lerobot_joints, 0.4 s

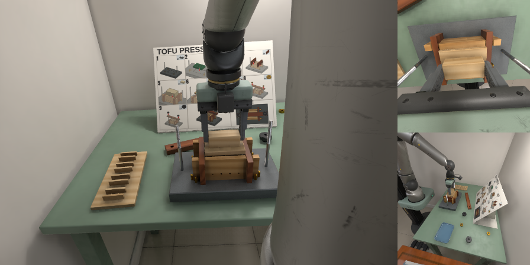R joints 9 4 14 120 -1 56 7, 422 34 888, 0 0 -100, -1 -100 0, 71. Torso joints 356. Base. Camera -23 82 1156, 87 2 -50, -1 -100 -6
{"j1.pos": 8.5, "j2.pos": 4.1, "j3.pos": 14.2, "j4.pos": 120.3, "j5.pos": -1.3, "j6.pos": 55.5, "j7.pos": 6.9, "grip.pos": 65, "t1.pos": 355.7, "forward.pos": 0.0, "left.pos": 0.0, "turn_left.pos": 0.0}

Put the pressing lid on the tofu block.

{"j1.pos": 8.5, "j2.pos": 4.5, "j3.pos": 14.2, "j4.pos": 120.8, "j5.pos": -1.5, "j6.pos": 54.7, "j7.pos": 6.9, "grip.pos": 56, "t1.pos": 355.8, "forward.pos": 0.0, "left.pos": 0.0, "turn_left.pos": 0.0}
